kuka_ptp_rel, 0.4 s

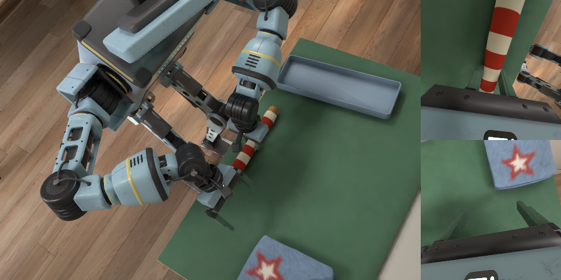R joints 149 57 -111 113 78 -67 -123, 583 -283 124, 50 2 -86, 4 -100 0, 110. L joints 138 -1 -109 87 -73 71 -5, 467 -73 20, 0 0 -100, -100 -4 0, 33. Torso joints 310. Base. Camera 939 -488 1206, -43 26 -86, 79 57 -23

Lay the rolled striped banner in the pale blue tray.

R: PTP_REL {A1 0.00, A2 -0.06, A3 0.00, A4 0.00, A5 -0.01, A6 -0.03, A7 0.05}
R: GRIP(110.0)
L: PTP_REL {A1 3.98, A2 3.63, A3 4.54, A4 0.99, A5 3.13, A6 5.62, A7 -8.11}
L: GRIP(0.2)
